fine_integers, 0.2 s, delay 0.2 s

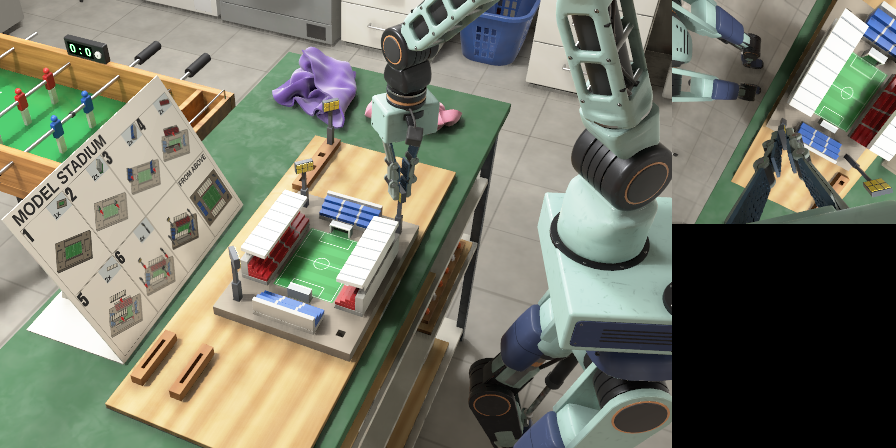R 337 -155 142, 0 0 -100, 91 42 0, 9. Base. Camera 379 912 1016, 5 -74 -67, -100 -7 0
33725,-15511,14153,16870,26493,-40,891,0,0,0

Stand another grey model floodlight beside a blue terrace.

33731,-15508,14148,16865,26490,-21,3310,-6,-3,0
